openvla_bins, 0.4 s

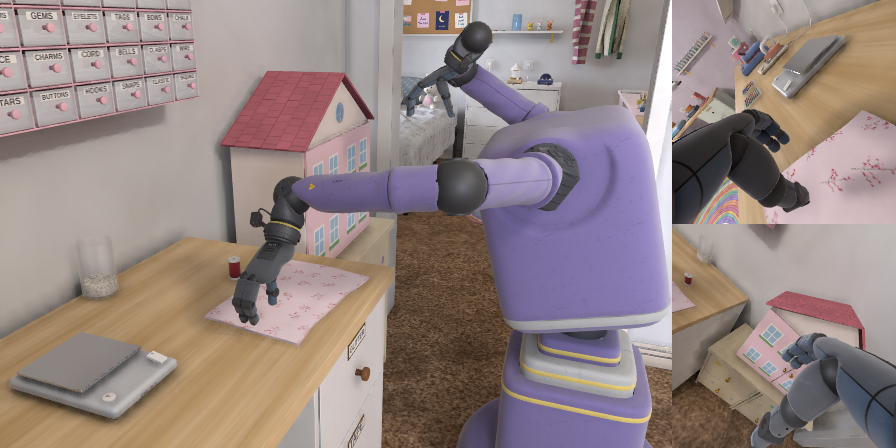R 236 -280 1403, 1 94 33, -93 -12 35, 83, tips 17 -11 104, 26 92 107, 7 92 107. L -131 144 979, 2 95 32, 44 -29 85, 57, tips 17 -4 106, 26 -76 107, 7 -76 107. Camera 507, -1 -94 -33

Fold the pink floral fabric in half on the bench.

128 128 128 128 128 128 255 128 128 128 128 128 128 128 128 128 127 131 129 129 127 128 176 128 128 128 128 128 128 128 128 128
